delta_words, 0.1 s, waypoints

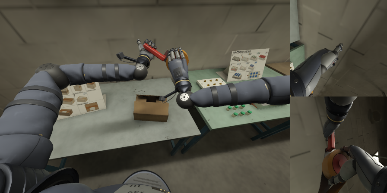R 158 253 473, 32 17 93, -51 -80 32, 96, tips 16 -12 123, 22 105 123, 5 106 125, -12 103 123, -28 102 103. L 33 154 565, 44 -71 55, 14 -55 -82, 0, tips 67 -94 80, 23 -56 82, 5 -48 76, -12 -47 75, -30 -53 80. Base. Head 9 47. Camera 1512, 0 73 68, 100 0 0

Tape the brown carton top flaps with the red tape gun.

R left 1 up 1 tipaway 0 close 8t495527502i498476504m501484501r501492501l500500500 L down 1 away 5 tipnear 3 ccw 1t497499500i500502497m500501496r500501497l500501499 B500500500 E497500
